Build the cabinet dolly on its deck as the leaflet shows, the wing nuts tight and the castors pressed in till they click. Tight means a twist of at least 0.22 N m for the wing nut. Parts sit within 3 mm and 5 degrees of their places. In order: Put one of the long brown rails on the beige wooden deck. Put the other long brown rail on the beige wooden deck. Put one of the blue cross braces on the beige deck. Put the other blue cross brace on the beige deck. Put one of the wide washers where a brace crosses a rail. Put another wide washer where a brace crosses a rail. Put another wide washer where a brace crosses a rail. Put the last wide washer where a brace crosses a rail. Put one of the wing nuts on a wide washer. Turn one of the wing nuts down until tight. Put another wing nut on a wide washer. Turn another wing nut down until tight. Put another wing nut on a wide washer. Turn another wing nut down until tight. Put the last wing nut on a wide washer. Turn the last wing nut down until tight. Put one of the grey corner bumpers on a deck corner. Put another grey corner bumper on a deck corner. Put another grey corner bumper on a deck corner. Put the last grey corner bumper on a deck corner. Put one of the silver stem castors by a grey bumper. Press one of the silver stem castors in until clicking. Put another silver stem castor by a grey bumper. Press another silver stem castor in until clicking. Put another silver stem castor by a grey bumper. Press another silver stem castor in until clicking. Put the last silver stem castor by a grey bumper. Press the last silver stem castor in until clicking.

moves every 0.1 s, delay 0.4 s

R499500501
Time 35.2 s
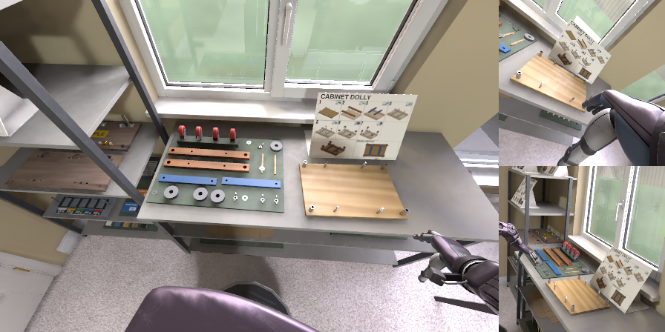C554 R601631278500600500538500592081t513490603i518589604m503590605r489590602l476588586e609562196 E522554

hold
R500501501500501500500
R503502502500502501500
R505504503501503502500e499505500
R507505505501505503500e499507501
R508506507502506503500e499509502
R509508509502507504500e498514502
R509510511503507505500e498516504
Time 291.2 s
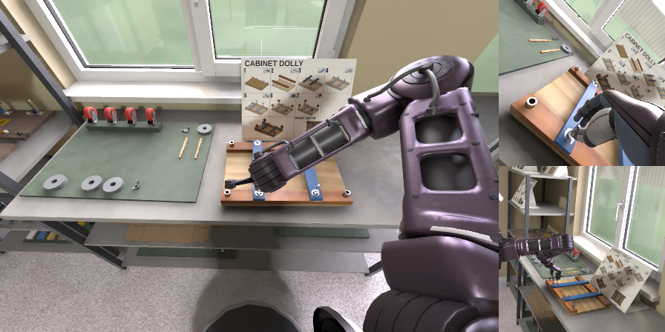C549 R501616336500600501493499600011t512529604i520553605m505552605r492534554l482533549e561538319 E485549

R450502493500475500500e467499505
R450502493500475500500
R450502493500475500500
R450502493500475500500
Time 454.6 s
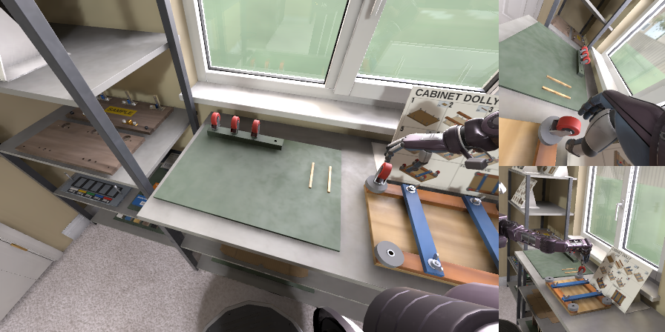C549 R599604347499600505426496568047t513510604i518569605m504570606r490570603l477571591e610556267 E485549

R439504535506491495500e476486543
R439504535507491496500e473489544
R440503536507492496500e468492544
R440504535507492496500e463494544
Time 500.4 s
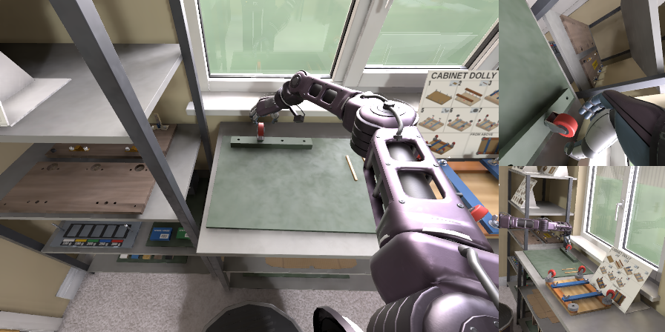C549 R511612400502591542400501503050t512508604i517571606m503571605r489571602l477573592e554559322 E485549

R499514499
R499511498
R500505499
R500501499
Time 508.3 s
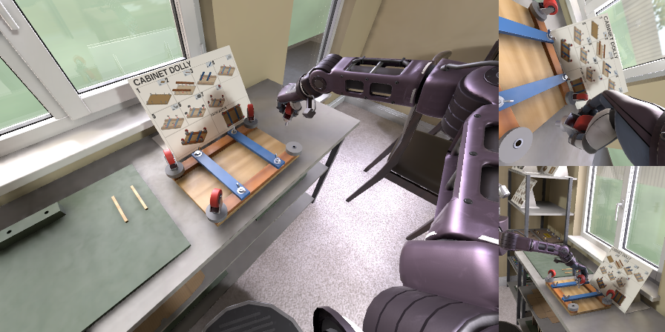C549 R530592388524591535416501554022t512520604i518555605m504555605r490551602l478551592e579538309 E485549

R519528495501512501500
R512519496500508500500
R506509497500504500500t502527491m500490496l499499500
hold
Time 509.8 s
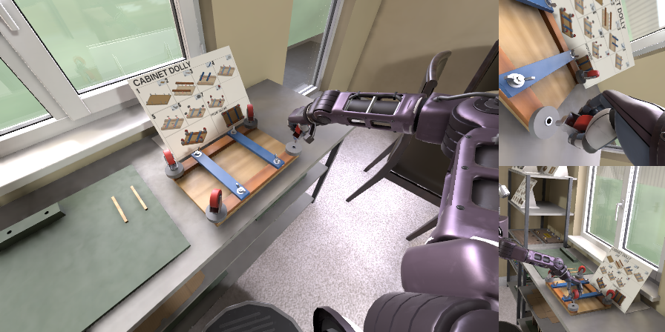C549 R540611385530591529430500571022t513520605i518555605m504555605r490551602l477550592e583547308 E485549

hold
hold
hold
R500500499
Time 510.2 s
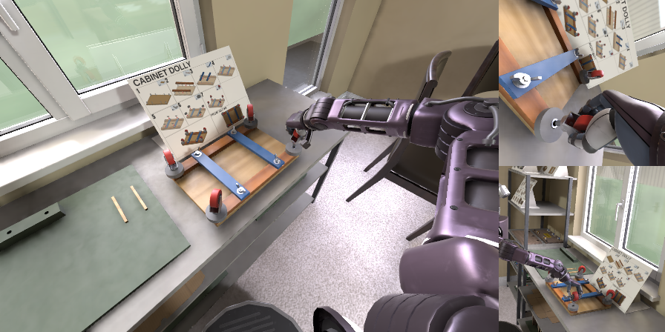C549 R540614385531590530430500571022t513520605i518555605m504555605r490551602l477550592e583549308 E485549

R500502499
R500504498
R500504498
R500504499
R499504499500500500500
R499504499
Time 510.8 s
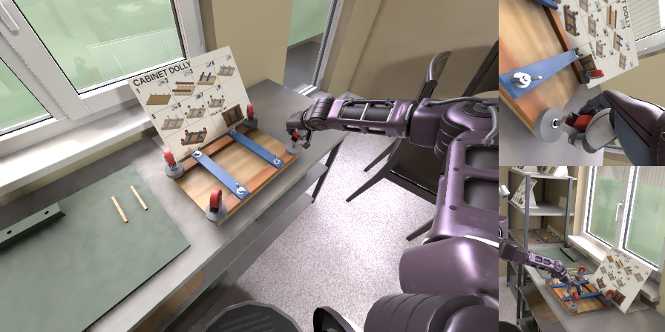C549 R540615385531590530430500571022t513520605i518555605m504555605r490551602l477550592e583549308 E485549

R499504499
R499504499
R499504499
R499504499
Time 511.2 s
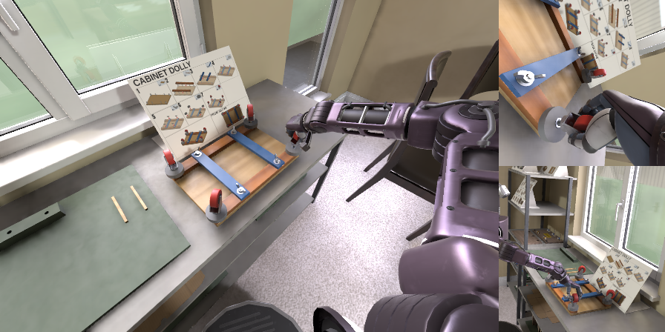C549 R540617385530591530430500571022t513520605i518555605m504555605r490551602l477550592e582550309 E485549

R499503499
hold
hold
Rt502527490i499486496r500497499
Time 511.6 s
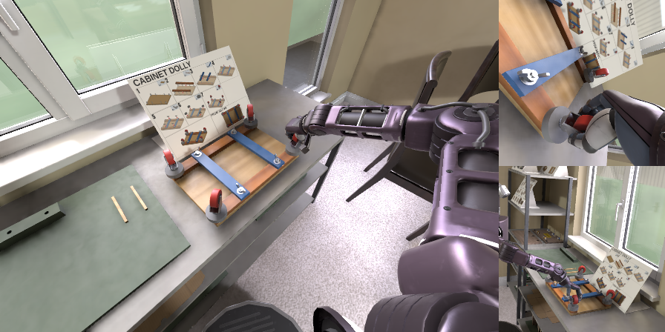C549 R540619385530591530430500571022t513520605i518555605m504555605r490551602l477550592e582552309 E485549

hold
R500500499t501521494i500489497m500492497r500498499
Rt500507499i500496499m500497499r500499500
Rt500499500i500501500m500501500r500501500l500501500
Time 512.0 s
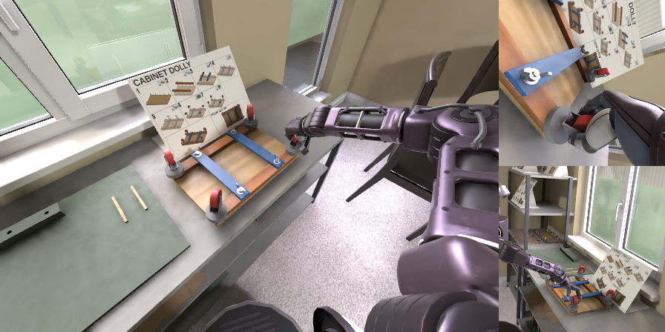C549 R540620385530591530430500571022t513520605i518556606m504555605r490551602l477550592e582552309 E485549

Rt500497500i500503500m500503500r500504500l500504500
Rt500495500i500505500m500505500r500505500l500506500
Rt500491499i500510499m500511499r500514500l500514500
Rt500494500i500508500m500508500l500511500
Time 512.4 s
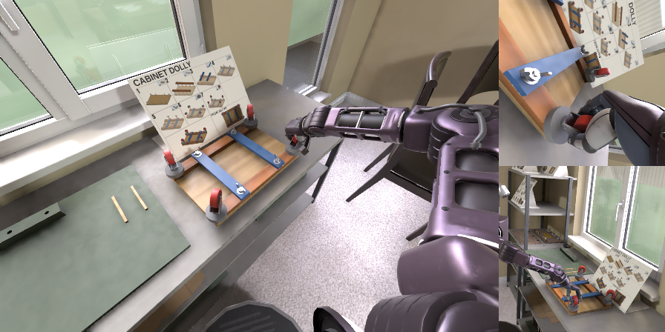C549 R540620385530591530430500571024t513519605i518556606m503556605r489551602l477550592e582552309 E485549

Rt500498500i500505500l500511500
Ri500501500
hold
Ri500499500
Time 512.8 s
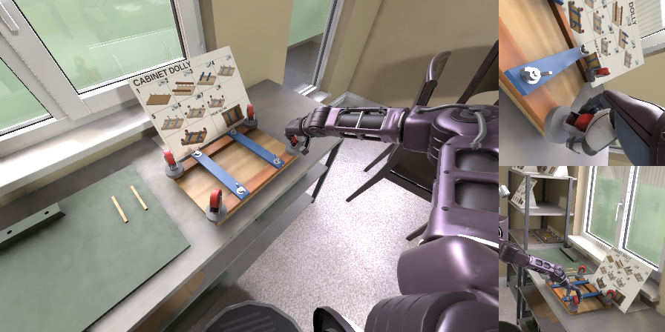C549 R540620385530591530430500571041t513512604i518565605m503565605r489563602l477562592e582552309 E485549

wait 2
R499486499
R499473499
R499465498e505482495
R500466498499500501500e504482495
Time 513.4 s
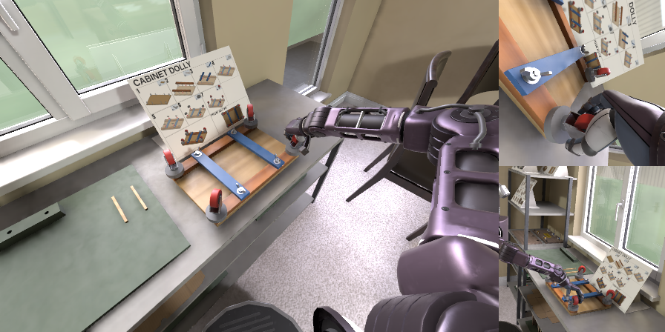C549 R540620385530591530430500571041t513513605i518566606m503566605r489566602l477568592e582552309 E485549

R503475498495500505500
R507488496490500509500
R511497495486500514500
R513501494484500517500
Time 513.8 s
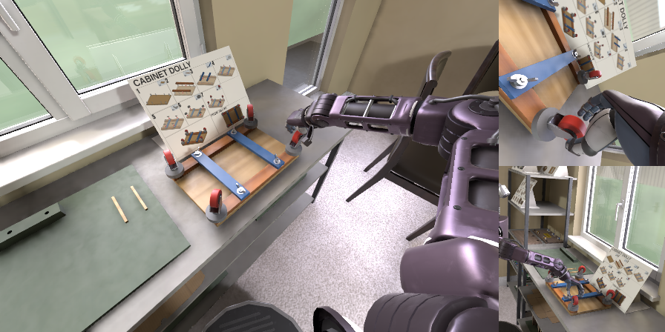C549 R540608385530591530430500571041t513513605i518565606m503566605r489566602l477568592e584546307 E485549

R512502494484500516500
R509502495487500513500
R504501496492500508500
hold
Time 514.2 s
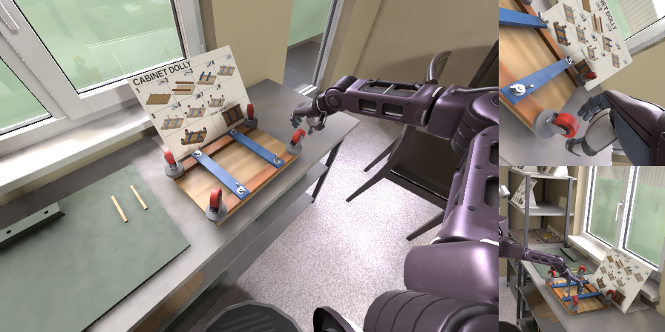C549 R544605383513598512430500571041t513513605i518565606m503566605r489566602l477568592e586546305 E485549

hold
hold
R500501499
R500503499
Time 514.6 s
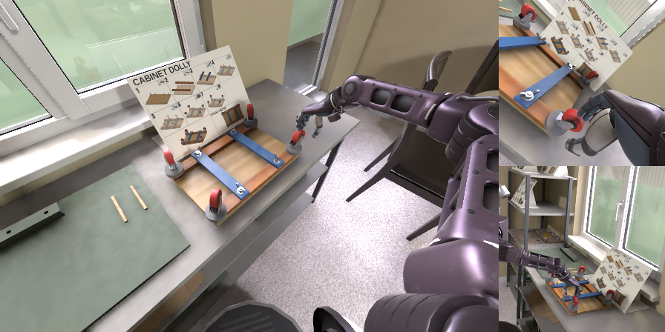C549 R546606381500600500430500571041t513513605i518565606m503566605r489566602l477568592e586549305 E485549

R500504499
R499504499
R499506499500500500500
R499508499
R500509499
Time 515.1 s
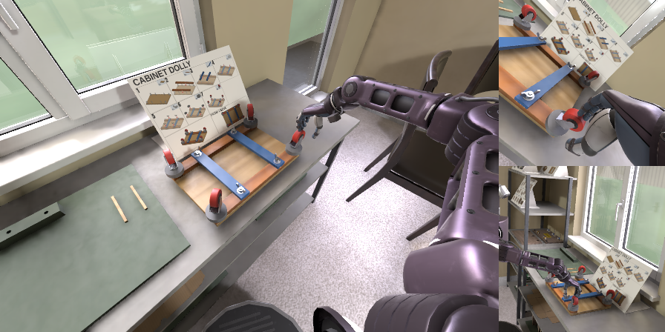C549 R546607381500600500430500571040t513513605i518565606m503566605r489566602l477568592e586549305 E485549

R501511499i500502500
R501513499
R501514499
R501516499i500503500m500502503
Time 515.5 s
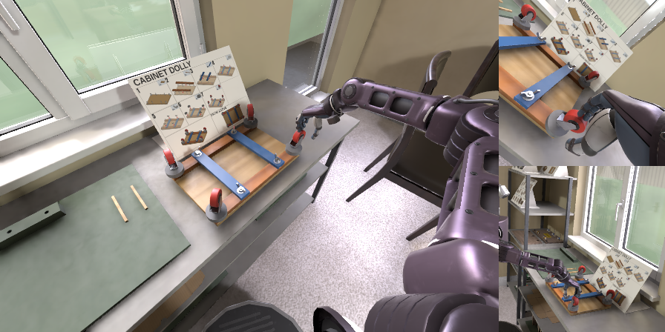C549 R546608382499600501430499571039t513513605i518564605m503565604r489566602l477568592e586550306 E485549

R501518499
R502519499i499504501
R500503503500500500500i499505501m500503503
Rm500504504
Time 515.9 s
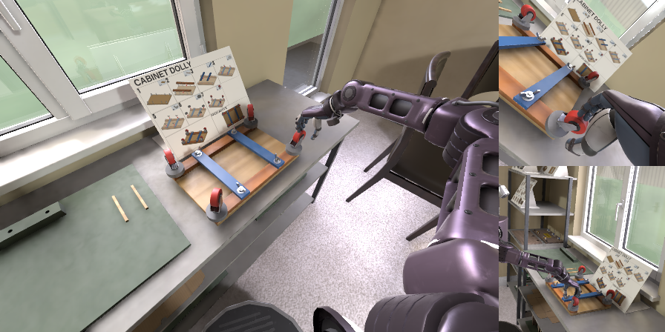C549 R546608382499600503430497571039t513513605i518564605m503564603r489566602l477568592e587551306 E485549

hold
hold
hold
Rm500501500
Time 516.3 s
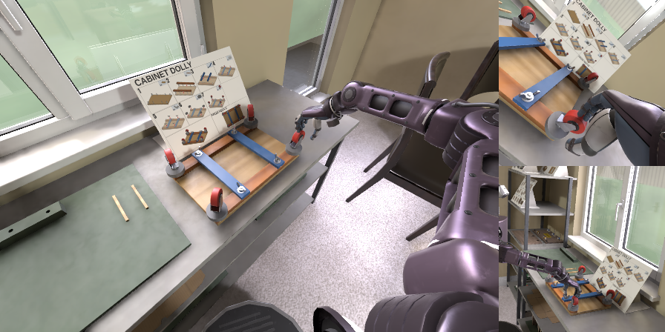C549 R546608383497600505430495571041t513513605i518566605m503565605r489566602l477568592e587551305 E485549

Ri500500501
Ri500499500m501500500
R499497499m501500500
R499486499i500499500m501499500
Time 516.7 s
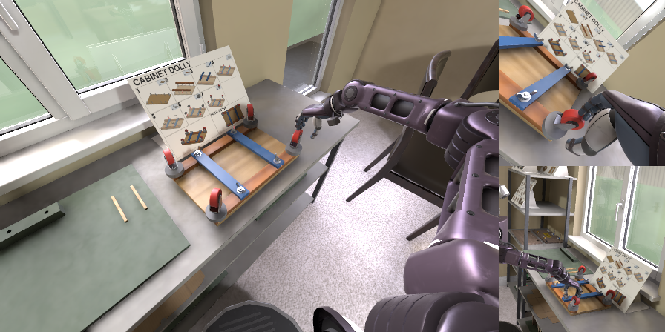C549 R546608383497600505430495571042t513513605i517568605m503567607r489566602l477568592e587551305 E485549

R497473494i500499500m500499499
R495465485t499499500i501500500m500500499r500502500l500502500
R493467476t499487500i500512500m500512499r500514500l501509499
R491474470t500477499i500522499m500523500r500521500l500517495e516489482
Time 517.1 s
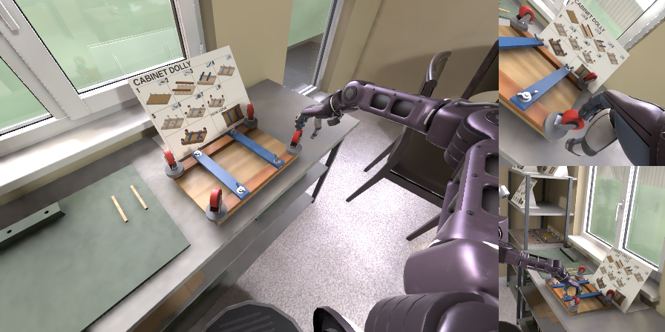C549 R546607382498600504430496571042t513513605i517567605m504567606r489566602l477568592e587550305 E485549

R492483471r500519500e514490483
R494489477i500511498l500509496e510495488
R495493486i500503499m500504499r500505499l500506497
Rl499505497
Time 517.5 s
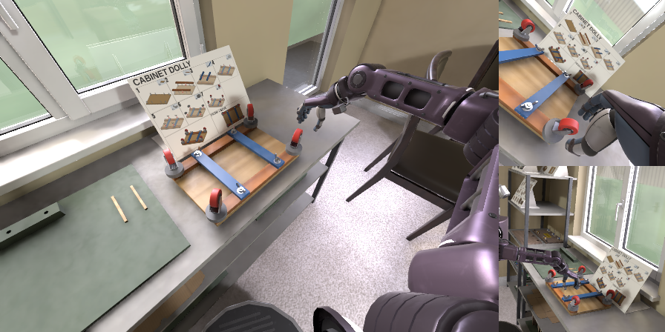C549 R543594376498600504430496571053t512507605i518573606m504572606r489573603l477574592e592545299 E485549

hold
hold
hold
hold
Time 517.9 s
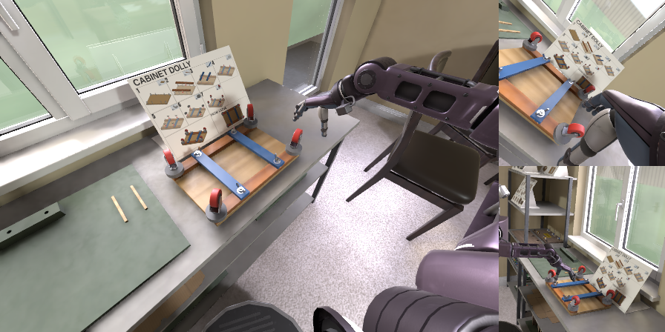C549 R541590368498600504430496571081t513490603i517587605m504589605r489589602l477586587e595544295 E485549

hold
hold
hold
hold
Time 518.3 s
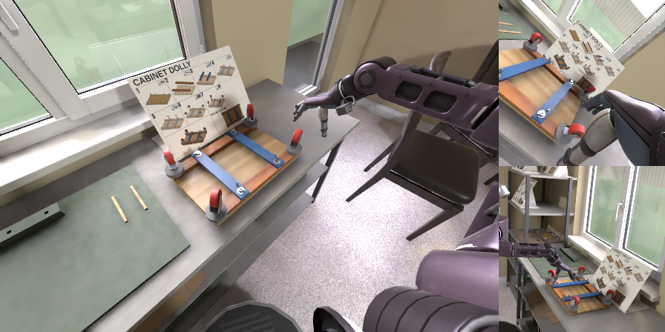C549 R541590368498600503430496571081t513490603i517588605m504590605r489590602l477585587e595544295 E485549

hold
hold
hold
hold
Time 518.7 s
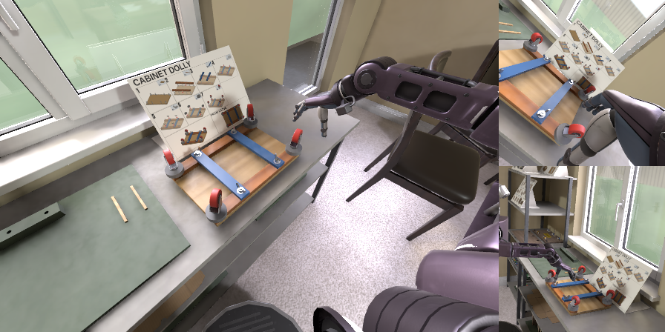C549 R541590368498600503430496571081t513490603i517588605m504590605r489590602l477585587e595544295 E485549

hold
hold
hold
hold
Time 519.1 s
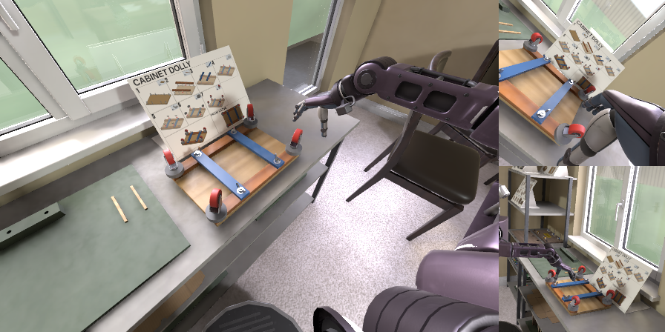C549 R541590368498600503430496571081t513490603i517588605m504590605r489590602l477585587e595544295 E485549

done
